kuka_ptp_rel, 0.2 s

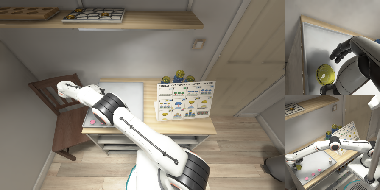R joints -56 66 47 -65 86 82, 599 543 72, 2 -1 -100, 81 -59 2, 87, tips 21 12 177, 34 120 178, 9 121 178, -14 57 94, -30 55 84. Torso joints 586. Base. Head 0 50. Camera 18 160 828, 64 0 -77, 0 -100 0

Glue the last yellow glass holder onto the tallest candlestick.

PTP_REL {A1 0.17, A2 0.26, A3 0.44, A4 0.55, A5 -0.61, A6 0.19}
GRIP(87.2)
